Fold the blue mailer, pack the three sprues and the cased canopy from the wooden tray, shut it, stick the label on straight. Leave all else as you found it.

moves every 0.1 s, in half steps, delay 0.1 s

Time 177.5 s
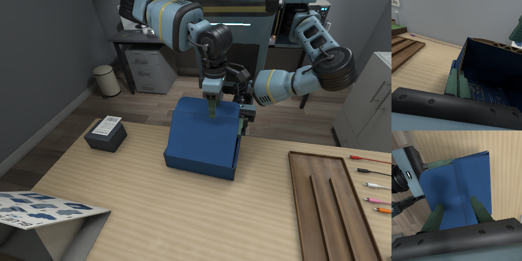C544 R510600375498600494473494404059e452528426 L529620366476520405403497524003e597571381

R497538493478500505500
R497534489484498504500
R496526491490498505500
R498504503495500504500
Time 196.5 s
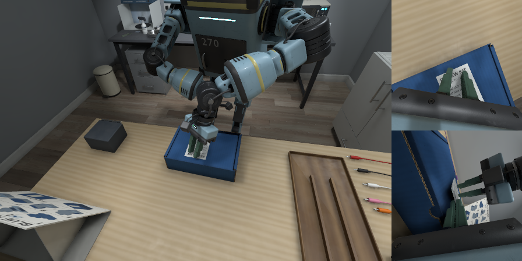C544 R498626375473517405495401484000e448592462 L490629354473594479437500577020e574550386

L500508500
hold
hold
R500498500500500500509
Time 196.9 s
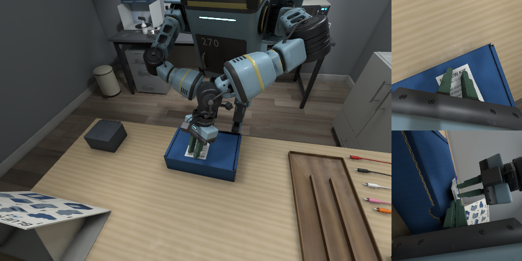C544 R497627375473517405495401484000e448592462 L490629354473594478437500577020e574550386

R500496500
R500496500
R501496503
R505498522
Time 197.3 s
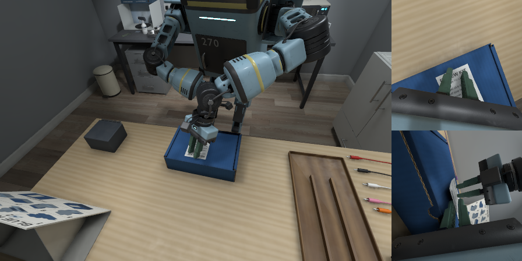C544 R497626375473517405495401484008e447592462 L490629354473594478437500577020e574550386

R508498540e492502505
R501496548e482498506 L500510500
R485490547
R455486543 L502500501
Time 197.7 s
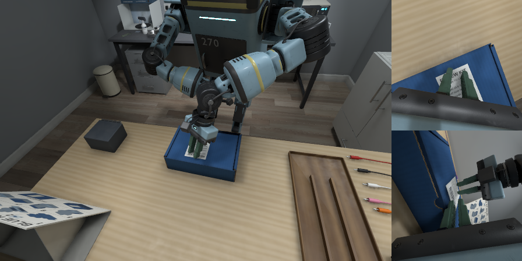C544 R498625384473517405495401484008e443592464 L490629354473594478437500577020e574551386

R433478534 L501488505
R420474528e427470535 L505478519
R420472528e428464538 L508476533
R413470524e426462544 L511494540
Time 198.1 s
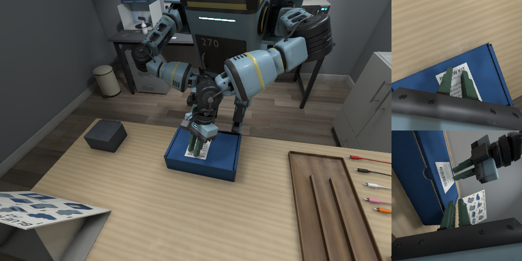C544 R484620392473517405495401484008e428586471 L491626357473594478437500577020e576548386

R410468518e428460552 L510514537
R406464513e430456558 L507524523
R404462512e435454561 L502526508
R404464512e440456564 L501524503
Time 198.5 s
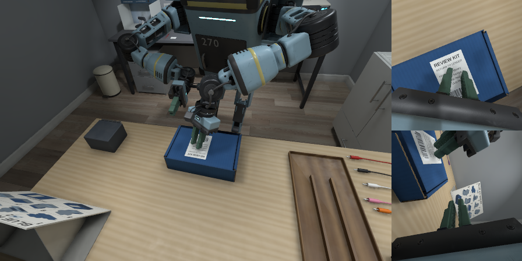C544 R464613396473517405495401484008e412577484 L493629363473594478437500577020e578548385

R412464510e450460563 L499510502
R446480504 L500500504
R481494500 L502490508
L505480519
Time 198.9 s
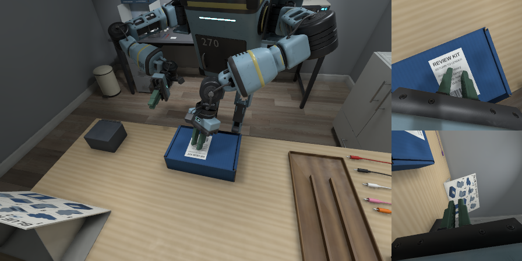C544 R449607398473517405495401483008e405571493 L493629364474594478437500577020e578548385

L509478531
L511494540e508484502
R500502500 L511512540
L506524525
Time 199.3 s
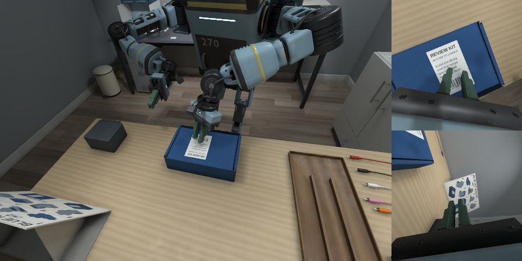C544 R450607398473517405495401484008e405571493 L495627370473594478437500577020e580545386

L505530508
L502518501
L500514500
hold
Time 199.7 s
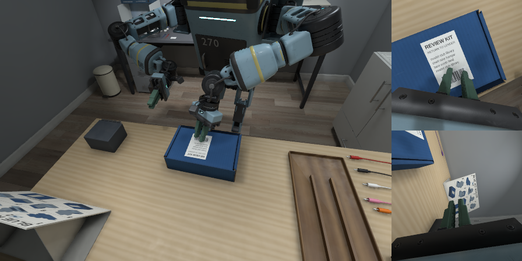C544 R450607398473517405495401484008e406571492 L495629373473594478437500577020e580546386

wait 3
R499500497
hold
R499500497
R499500497
hold
R499500497500500500532 L503508499501500498520
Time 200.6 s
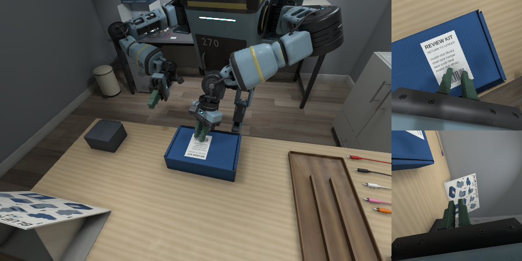C544 R450607398473517405495401484008e406571492 L495629373473594478437500577020e580546386

L507486500
L517458499
L543434495e554460507
L572434497e583460511
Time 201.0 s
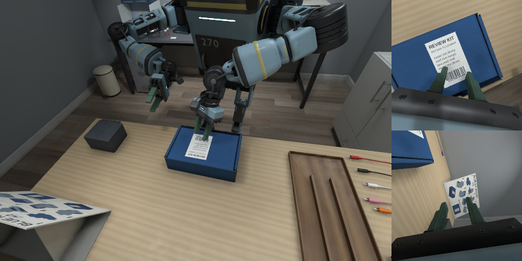C544 R449607397473517405495401484040e406571492 L500622372474594478437500577040e586541386

L587438499e598468515
L590442499e602478520
L591438497e603480527
L586448501
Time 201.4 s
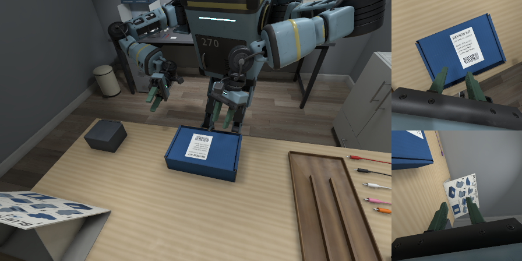C544 R450607397473517405495401483040e406572492 L519608372473594478437500577040e607536391

L554464500
L519490500
hold
L498502499
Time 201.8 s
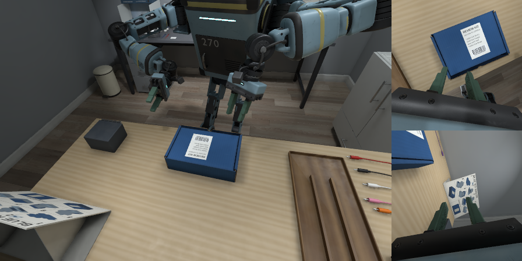C544 R450607397473517405495401484040e406571492 L526604372474594478437500577040e615536393

hold
hold
R502500501 L503500499
R502500501
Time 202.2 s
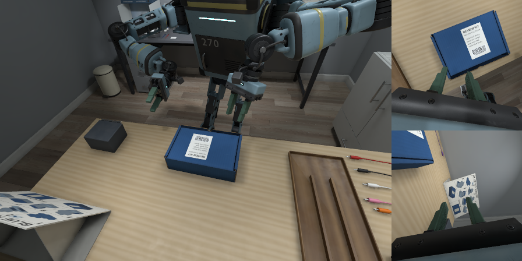C544 R450607397473517405495401484040e406571492 L526604372474594478437500577040e615536393

R502500501 L501500498
hold
hold
hold
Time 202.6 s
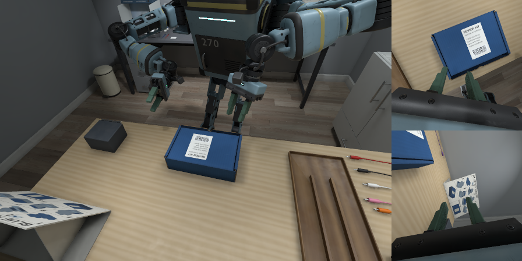C544 R450607397473517405495401484040e406571492 L526604372474594478437500577040e615536393

hold
hold
hold
hold
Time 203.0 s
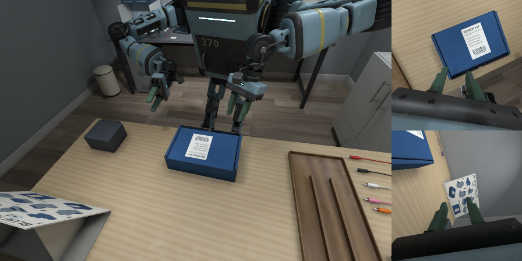C544 R450607397473517405495401484040e406571492 L526604372474594478437500577040e615536393

done
